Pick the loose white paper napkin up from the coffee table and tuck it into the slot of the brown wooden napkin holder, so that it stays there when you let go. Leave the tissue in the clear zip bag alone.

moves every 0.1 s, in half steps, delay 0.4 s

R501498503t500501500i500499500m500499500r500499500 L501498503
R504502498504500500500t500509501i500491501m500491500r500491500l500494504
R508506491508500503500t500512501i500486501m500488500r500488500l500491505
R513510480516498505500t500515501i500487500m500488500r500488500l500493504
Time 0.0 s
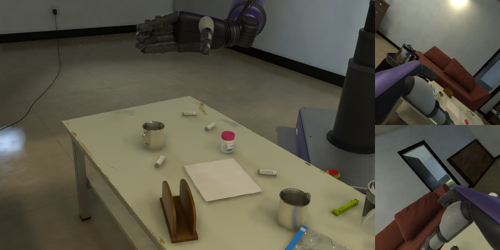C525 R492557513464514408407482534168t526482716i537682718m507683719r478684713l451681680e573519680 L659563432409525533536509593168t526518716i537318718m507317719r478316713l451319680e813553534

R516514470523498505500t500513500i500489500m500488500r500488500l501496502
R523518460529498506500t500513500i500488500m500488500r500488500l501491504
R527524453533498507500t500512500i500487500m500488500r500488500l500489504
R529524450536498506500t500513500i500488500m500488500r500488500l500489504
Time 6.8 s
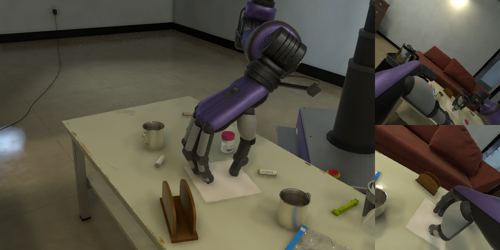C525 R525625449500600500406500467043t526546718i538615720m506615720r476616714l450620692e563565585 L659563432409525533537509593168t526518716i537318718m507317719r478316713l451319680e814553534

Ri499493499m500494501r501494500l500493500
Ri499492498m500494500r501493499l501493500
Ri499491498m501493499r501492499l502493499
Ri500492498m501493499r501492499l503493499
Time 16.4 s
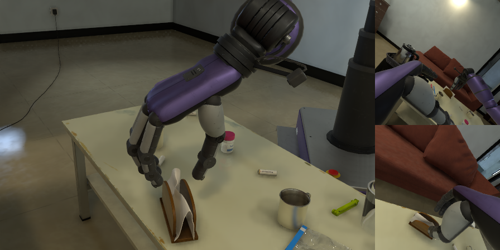C525 R498598408496600505403497476061t526538717i536625719m507625719r478625713l452629691e563554531 L659563432409525534537509593168t526518716i537318718m507317719r478316713l451319680e813553534

R528464560469500511500
R531464567468500510500e513532614
R531466571468500513500e476520624
R531470571468500513500e444508628
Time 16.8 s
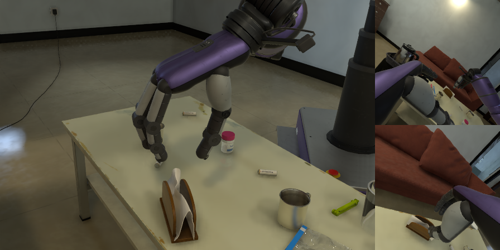C525 R501587413490599490403488477061t526538717i536626719m507625719r478625713l452629691e566560544 L658563432409525534537509593168t526518716i537318718m507317719r478316713l451319680e813554534

R533472568470500510500e455500621
R528476560474498507500e486498598
R524478548478498505500e506498577
R517484537483500504500e497496550
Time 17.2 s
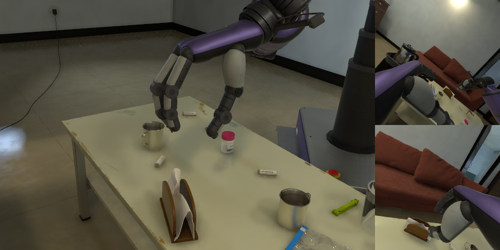C525 R507579426479591465406471482061t526538717i536626719m507625719r478625713l452629691e563565574 L658563432409525534537509593168t526518716i537318718m507317719r478316713l451319680e813554534

R512488526489500503500e485494528
R505496515494500501500e485496505
R501500506
hold
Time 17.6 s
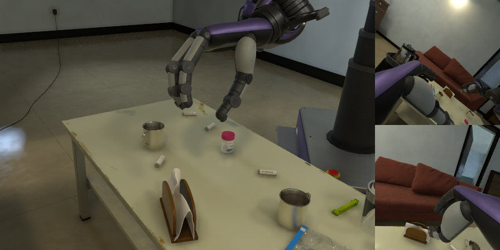C525 R512573436473582449408462487061t526538717i536626719m507625719r478625713l452629691e562564596 L659563432409525534537509593168t526518716i537318718m507317719r478316713l451319680e813553534

hold
hold
hold
hold
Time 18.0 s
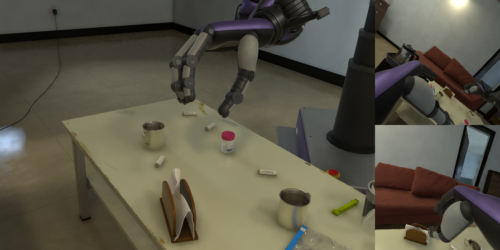C525 R513573437473580447409461488061t526538717i536626719m507625719r478625713l452629691e561563599 L659563432409525533537509593168t526518716i537318718m507317719r478316713l451319680e814553534

hold
hold
hold
hold
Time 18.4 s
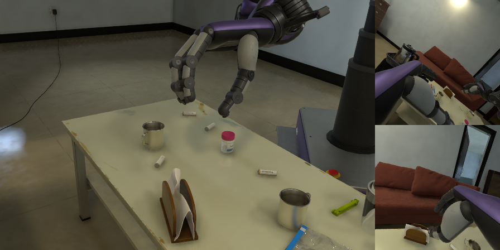C525 R513572437473581447408462488061t526538717i536626719m507625719r478625713l452629691e561563599 L659563432409525533537509593168t526518716i537318718m507317719r478316713l451319680e814553534

hold
hold
hold
hold
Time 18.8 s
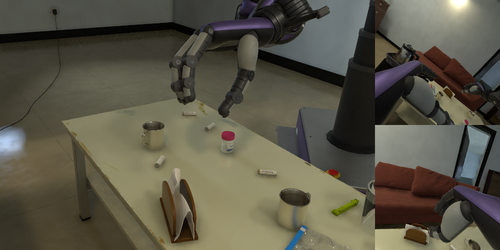C525 R513572437473581447408462488061t526538717i536626719m507625719r478625713l452629691e561563599 L659563432409525533537509593168t526518716i537318718m507317719r478316713l451319680e814553534

hold
hold
hold
hold
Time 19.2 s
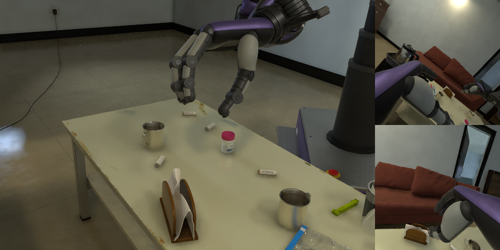C525 R513572437473581447408462488061t526538717i536626719m507625719r478625713l452629691e561563599 L659563432409525533537509593168t526518716i537318718m507317719r478316713l451319680e814553534

hold
hold
hold
hold
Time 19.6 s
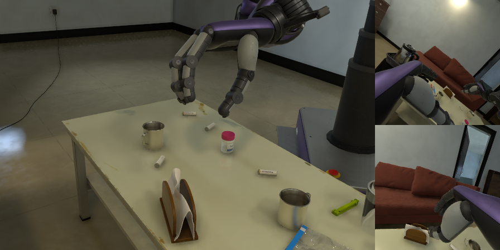C525 R513573437473581447408462488061t526538717i536626719m507625719r478625713l452629691e561563599 L659563432409525533537509593168t526518716i537318718m507317719r478316713l451319680e814553534

done
